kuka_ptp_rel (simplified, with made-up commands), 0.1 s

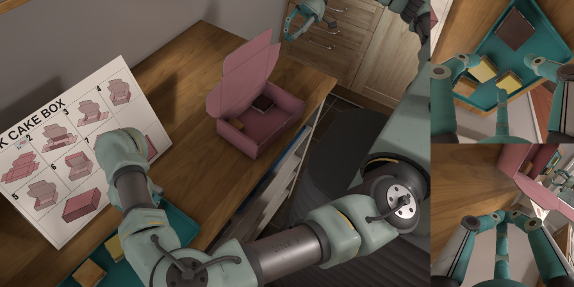R joints 78 70 -72 86 -71 88 85, 502 -320 1014, 14 80 -59, 10 58 81, 0, tips 0 -3 146, 2 7 147, -8 4 146. L joints 112 66 -113 99 -119 105 -111, 469 435 952, 2 6 -100, -32 -94 -6, 71, tips 0 44 146, 38 -22 146, -38 -22 147. Torso joints 322. Base. Camera 103 619 1686, 37 -50 -78, -79 -61 1

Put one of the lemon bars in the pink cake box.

R: GRIP(33.4)
L: PTP_REL {A1 -0.60, A2 0.57, A3 0.08, A4 -2.08, A5 0.47, A6 -0.56, A7 -0.99}
L: GRIP(71.9)
